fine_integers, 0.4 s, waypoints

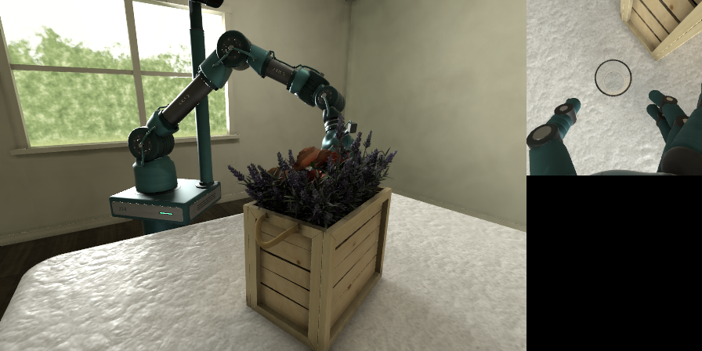R 118 701 157, 43 21 -88, 43 -90 -1, 92, tips 0 -56 145, 35 103 129, 12 54 147, -12 54 147, -35 103 129. Camera 877 665 361, -93 -25 -25, -26 97 -1
11785,70053,15672,-28655,-6420,-7218,9179,0,-5616,14494,3455,10261,12867,1152,5383,14680,-1151,5382,14680,-3455,10260,12868

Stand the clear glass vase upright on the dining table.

12217,70008,15158,-28782,-6108,-7611,9256,0,-5740,14467,3454,10268,12859,1152,5419,14676,-1151,5419,14676,-3454,10268,12859
